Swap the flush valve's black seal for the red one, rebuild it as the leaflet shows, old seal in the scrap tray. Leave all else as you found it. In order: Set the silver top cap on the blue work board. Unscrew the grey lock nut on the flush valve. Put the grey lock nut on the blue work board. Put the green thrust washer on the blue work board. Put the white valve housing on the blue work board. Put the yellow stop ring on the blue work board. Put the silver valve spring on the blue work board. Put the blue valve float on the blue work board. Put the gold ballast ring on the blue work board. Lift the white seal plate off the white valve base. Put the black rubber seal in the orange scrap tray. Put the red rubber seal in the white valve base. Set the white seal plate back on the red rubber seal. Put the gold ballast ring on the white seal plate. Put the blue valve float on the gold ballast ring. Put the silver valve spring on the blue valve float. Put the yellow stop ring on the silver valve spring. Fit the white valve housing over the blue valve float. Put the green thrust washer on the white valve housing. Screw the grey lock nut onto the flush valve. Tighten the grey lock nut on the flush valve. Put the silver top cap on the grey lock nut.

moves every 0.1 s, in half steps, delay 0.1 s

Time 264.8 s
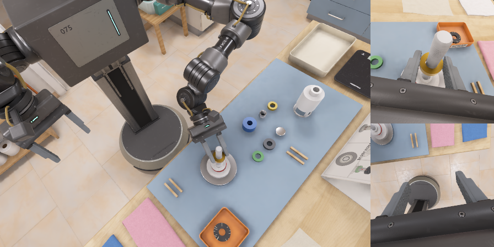C562 R420613298520596483435500424080e344542309 L508674305535554424409500459038e534619397

L502532502
L502530500
L502528500
L502530500
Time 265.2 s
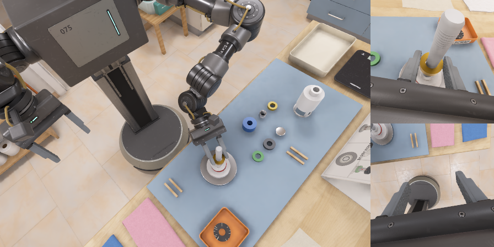C562 R420613298520596483435500424080e344542309 L508680305534555424409500459038e534622398

L502530500
L502530500
L502526498
L502518500
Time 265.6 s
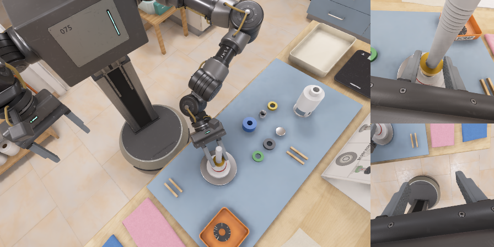C562 R420613298520596483435500424080e344542309 L508686305534555424409500459038e534625399

hold
hold
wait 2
L502502500
L502504500
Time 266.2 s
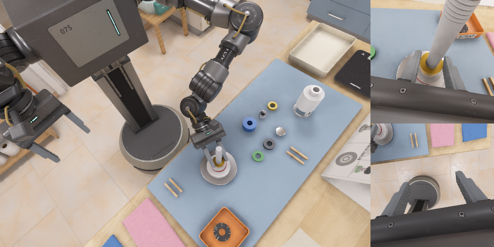C562 R420613298520596483435500424080e344542309 L508687305534554423409500459038e534625399

hold
L502504498
L502506498
hold
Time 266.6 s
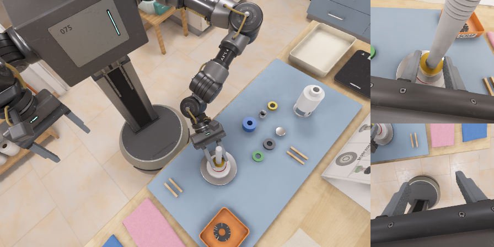C562 R420613298520596483435500424080e344542309 L508688305534555424409500459038e534626399

L502506498
hold
hold
hold
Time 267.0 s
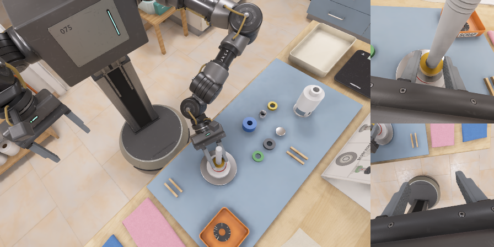C562 R420613298520596483435500424080e344542309 L508688305535555424409500459038e534626398

L502498498
L502498498500500500518
hold
hold
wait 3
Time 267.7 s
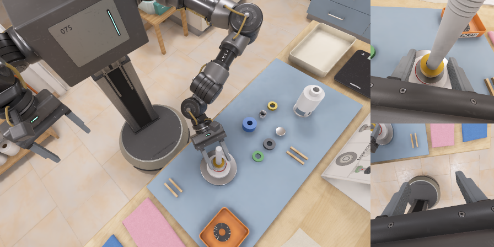C562 R420613298520596483435500424080e344542309 L508688304535555424409500459056e534626398

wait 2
L494494514
L488492526
L484488538
L486488542
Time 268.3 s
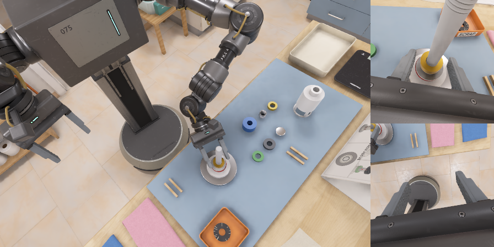C562 R420613298520596483435500424080e344542309 L506687307534555424409500459056e535626400

L496490546
L510494548500496500504
L531498552500494500500e524492540
L551502557500492500507e529488556
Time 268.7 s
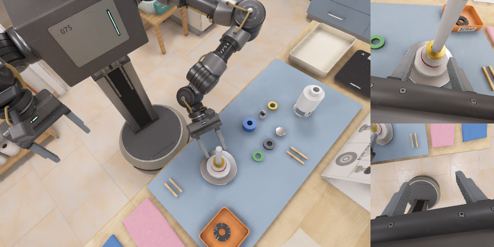C562 R420613298520596483435500424080e344542309 L506685316535554424409500458060e538626406

L567504563500490500500e535484570
L575506567500490500503e535486584
L577506567500490500500e533486588
L577506567500490500504e529488590
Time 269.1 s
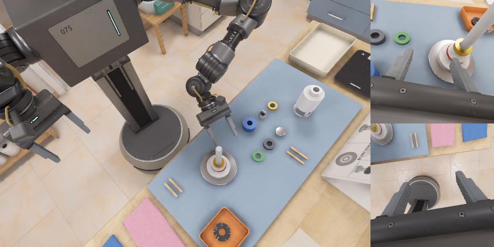C562 R420613298520596483435500424080e344542309 L519686329540555426412500452066e545623421

L573504565500490500500e523490588
L571504563500490500500e517492586
L564508551500490498500e511496568
L554516541500492498500
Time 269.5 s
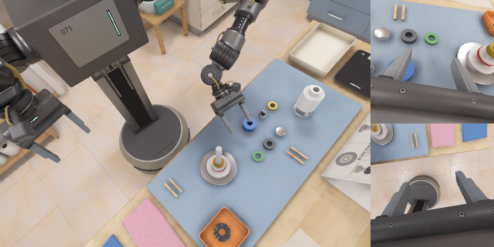C562 R420613298520596483435500424080e344542309 L533687341545555429416500446070e548622437

L540526526
L528532514500498500505
L518536508
L512534504
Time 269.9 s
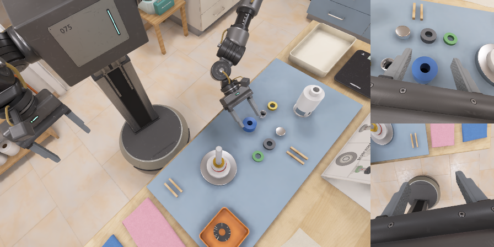C562 R420613298520596483435500424080e344542309 L541692346547555431417500444070e548625442

L506522502
L502508500500500500497
hold
hold
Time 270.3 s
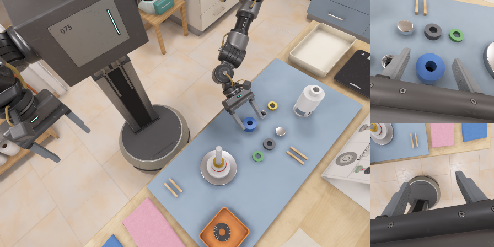C562 R420613298520596483435500424080e344542309 L542696346547555431417500444075e548626443

hold
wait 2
L498508500
L498516502500500500497
L498524502500500500507
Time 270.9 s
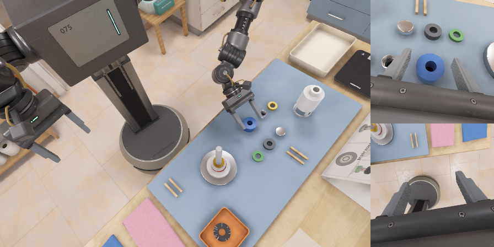C562 R420613298520596483435500424080e344542309 L542697346547555431417500444072e548627442

L498524502
L498522500
L498518498
L500514498
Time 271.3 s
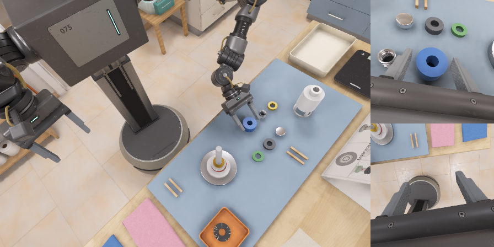C562 R420613298520596483435500424080e344542309 L541701346548555431417500444069e547630441

L498510500
L500506500500500500503
hold
L500500500500500500496
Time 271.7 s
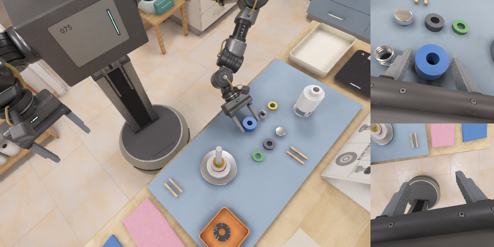C562 R420613298520596483435500424080e344542309 L541703346548555431418500443072e547631441

hold
L500498500500500500495
L500498500500500500495
L500500500500500500495
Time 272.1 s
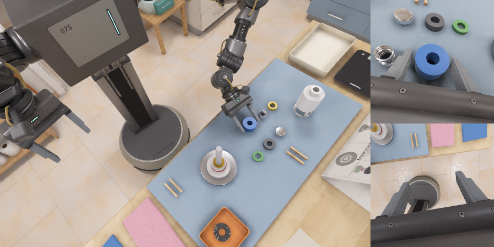C562 R420613298520596483435500424080e344542309 L541703346548555431418500443065e547631441

L500500500500500500495
L500500502500500500495
L500500500500500500495
L500500500500500500495
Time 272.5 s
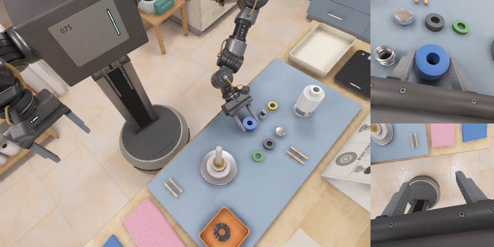C562 R420613298520596483435500424080e344542309 L541703346548555431418500443055e547631441

L500500500500500500495
L498500500500500500495
hold
L498500500500500500495
hold
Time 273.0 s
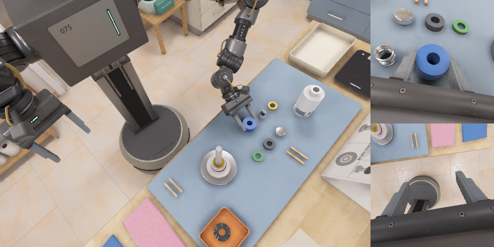C562 R420613298520596483435500424080e344542309 L541703346548555431418500443052e547631441

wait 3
L500484500
L500466502
L500446500e508464512
L498440500e508460510
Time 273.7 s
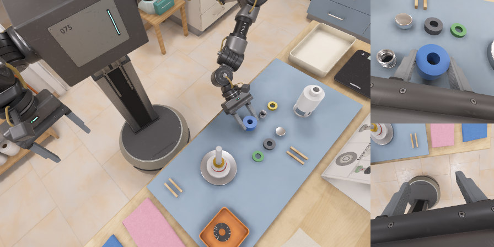C562 R420613298520596483435500424080e344542309 L541698347547555431417500444052e548628442

L496432492500502500500e508456504
L492428486e506454494
L486416474500504502500e504444480
L482408468500506502500e502434466
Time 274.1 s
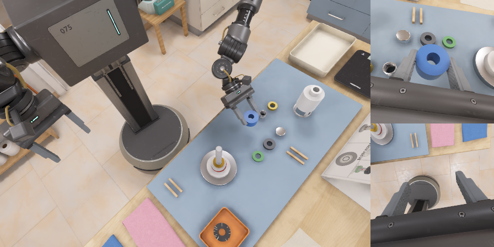C562 R420613298520596483435500424080e344542309 L540684344546554430417500445052e549619442

L480400466500506500500e498426454
L478400466502506500500e493420448
L476398464502504500500e487416442
L472400460500504500500e483416440
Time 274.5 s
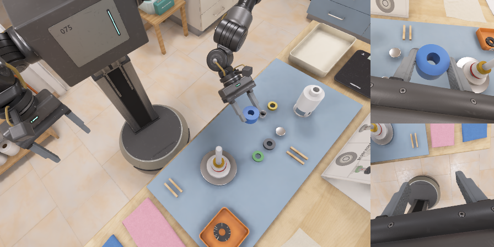C562 R420613298520596483435500424080e344542309 L536664337543554428414500449052e548604433

L464414454500506500500
L457430446500506500500
L447452439502506500500
L443468435500506500500
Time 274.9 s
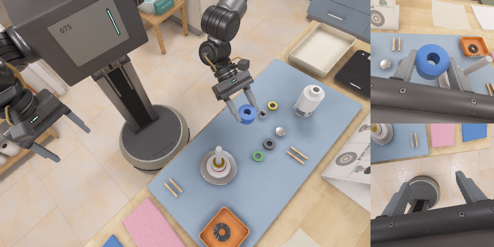C562 R420613298520596483435500424080e344542309 L528650327540555426412499452052e544592420

L441480433500508498500
L439484433500508500500e459480424
L441488435500506500500e457480428
L443490437500506500500
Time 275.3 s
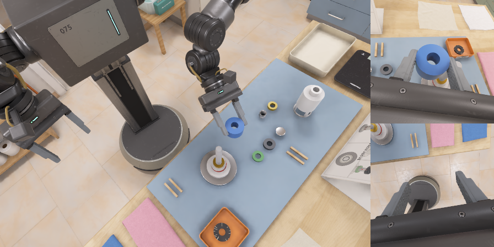C562 R420613298520596483435500424080e344542309 L516647314537555425410500456052e536588405

L452496450
L462504464500504500500
L476510478
L486514486
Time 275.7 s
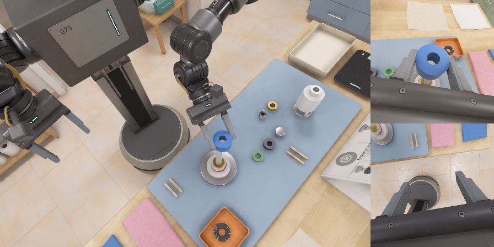C562 R420613298520596483435500424080e344542309 L509647306535555424409500458052e531588396

L492518494
L494518496
L494512498
hold
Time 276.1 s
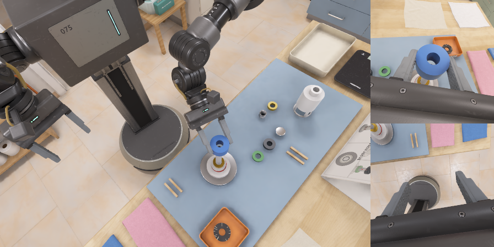C562 R420613298520596483435500424080e344542309 L507650305535555424409500458052e530590394

hold
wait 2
L500502500
L500506500
L500510500
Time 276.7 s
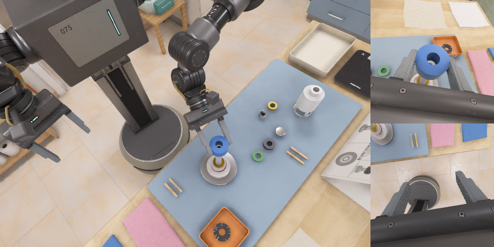C562 R420613298520596483435500424080e344542309 L507651305535555424409500459052e530591394

L500510502
L500510502
L500510502
L500512500
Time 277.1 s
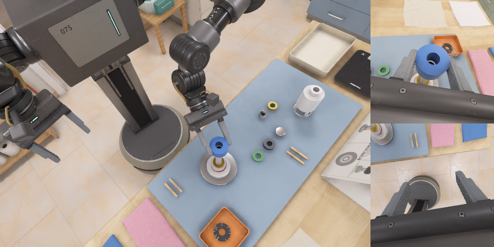C562 R420613298520596483435500424080e344542309 L507653305535555424409500459052e530592394

L500512500
L498510500
L498510500
L498510500
